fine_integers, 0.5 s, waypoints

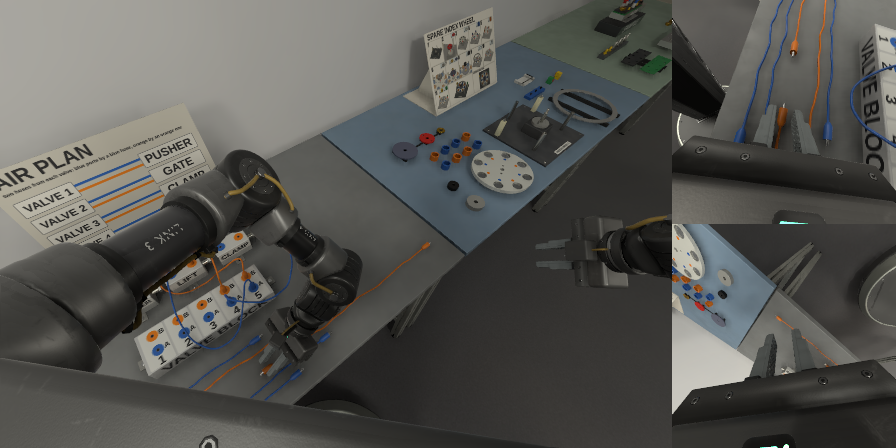R 471 -344 249, 41 28 -87, -89 -6 -45, 22. L 251 177 29, -52 49 -70, 68 73 0, 22. Base. Camera 123 11 753, 59 8 -81, 14 -99 0
47084,-34430,24862,-19700,17382,-1740,2231,25125,17657,2946,-8729,-22166,-3668,2230,0,0,0

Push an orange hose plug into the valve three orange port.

47096,-34506,24829,-19698,17380,-1737,2231,24961,17765,1669,-8736,-22156,-3672,2230,0,3,-3
